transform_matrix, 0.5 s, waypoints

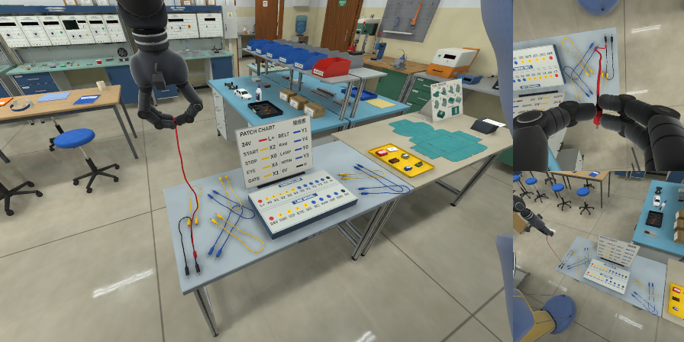R 655 154 516, 17 4 -99, -16 99 1, 3, tips 0 -14 159, 15 9 160, -15 13 161. Base. Head -5 38. Camera 141 -11 753, 78 -7 -62, -9 -100 0
matrix: -0.974 -0.157 0.165 0.655 -0.153 0.988 0.037 0.154 -0.169 0.011 -0.986 0.516; gripper: 0.003; thumb: 0.000 -0.014 0.159; index: 0.015 0.009 0.160; middle: -0.015 0.013 0.161
base: 0.000 0.000 0.000
head: -0.088 0.665

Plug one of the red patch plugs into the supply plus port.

matrix: -0.919 0.356 -0.168 0.713 0.348 0.935 0.072 0.114 0.182 0.008 -0.983 0.478; gripper: 0.000; thumb: 0.000 -0.001 0.150; index: 0.015 -0.001 0.154; middle: -0.015 0.001 0.154
